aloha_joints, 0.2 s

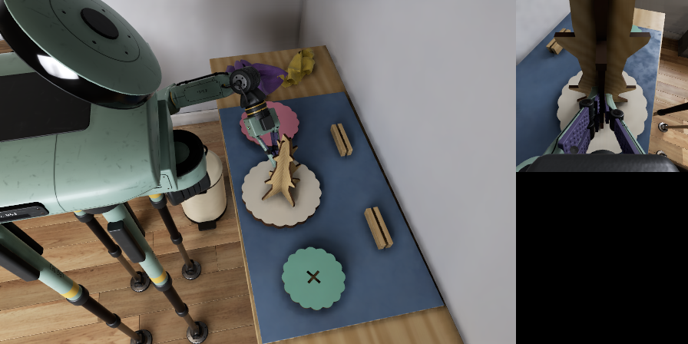R joints -113 73 68 138 -126 -83 41, 490 76 139, 25 -67 -70, -94 -34 0, 5. Torso joints 619. Base. Camera 313 -532 999, 11 55 -82, 98 -19 0
[-1.966, 1.282, 1.191, 2.412, -2.197, -1.448, 0.711, 0.05, 0.619, 0.000, 0.000, 0.000]

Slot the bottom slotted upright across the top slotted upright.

[-1.969, 1.277, 1.198, 2.416, -2.188, -1.449, 0.712, 0.00, 0.619, 0.000, 0.000, 0.000]
